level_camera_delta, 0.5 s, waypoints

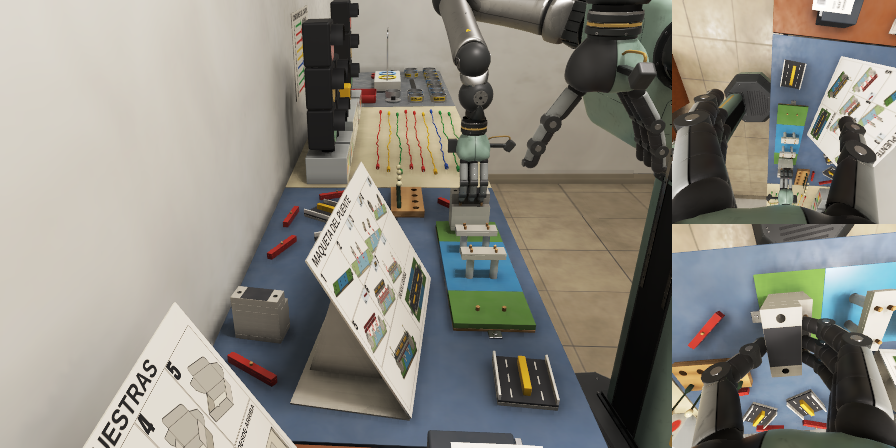R 310 518 1264, 1 100 -3, -9 -2 -100, 34, tips 0 -26 145, 23 26 146, 0 25 146, -23 25 146. L 321 236 686, 0 100 0, -100 0 7, 126, tips 0 76 145, 23 -74 147, 0 -74 147, -23 -74 147. Base. Camera 636, -1 43 90, 100 3 0

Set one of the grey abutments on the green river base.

R500506501500500500485t500521493i500490498m500484494r500488497 L500500500 B500500500
